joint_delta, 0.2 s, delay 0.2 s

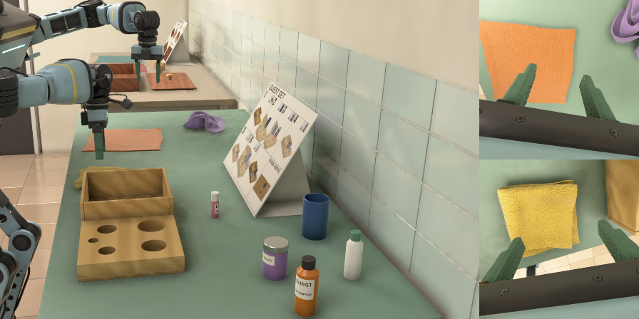R joints 107 47 -87 112 78 -95 53, 472 -237 901, 4 -13 -99, 20 -97 13, 100. L joints 135 51 -105 98 -78 88 -46, 519 300 1005, -1 0 -100, 100 -1 -1, 60. Torso joints 417. Base. Camera 862 -1698 1391, 0 95 -33, 100 1 2

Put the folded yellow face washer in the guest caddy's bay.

R490458522542543527582500 L499499499500500499501500 B500500500
